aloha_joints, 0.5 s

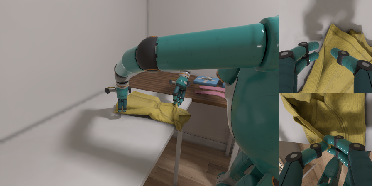R joints 62 69 -77 116 -89 37 -25, 380 -122 842, 7 59 -81, -20 -78 -59, 0, tips 0 -3 142, 12 5 145, -12 9 146. L joints 88 29 -94 57 -81 47 -10, 622 38 836, 25 -27 -93, 53 -76 37, 22, tips 0 19 144, 12 -20 146, -12 -20 146. Torso joints 486. Base. Camera 158 694 1229, 44 -82 -37, -88 -48 -1
[1.540, 0.504, -1.632, 0.992, -1.414, 0.823, -0.179, 0.17, 0.000, 0.019, 0.144, 0.012, -0.020, 0.146, -0.012, -0.020, 0.146, 1.079, 1.206, -1.351, 2.030, -1.549, 0.652, -0.445, 0.00, 0.000, -0.003, 0.142, 0.012, 0.005, 0.145, -0.012, 0.009, 0.146, 0.486, 0.000, 0.000, 0.000]

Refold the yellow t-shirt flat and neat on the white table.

[1.537, 0.487, -1.639, 0.971, -1.420, 0.824, -0.168, 0.20, 0.000, 0.021, 0.145, 0.012, -0.021, 0.146, -0.012, -0.021, 0.146, 1.079, 1.206, -1.351, 2.029, -1.548, 0.652, -0.446, 0.00, 0.000, 0.012, 0.134, 0.012, -0.008, 0.139, -0.012, -0.008, 0.138, 0.486, 0.000, 0.000, 0.000]
